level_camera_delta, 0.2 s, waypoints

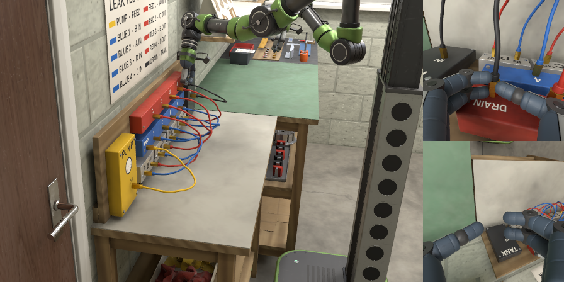R 281 473 2064, -30 90 -33, -2 -35 -94, 24, tips 0 -21 130, 12 20 130, -12 20 131. L -85 555 1825, -5 98 18, -20 17 -96, 4, tips 0 11 127, 12 -10 131, -12 -12 132. Base. Camera 1614, 1 40 92, 100 -2 0

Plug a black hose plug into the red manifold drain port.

R498500500500500500501t500500500i500500500m500500500 L502499498500499501496t500491495i500511494m500511492 B500500500
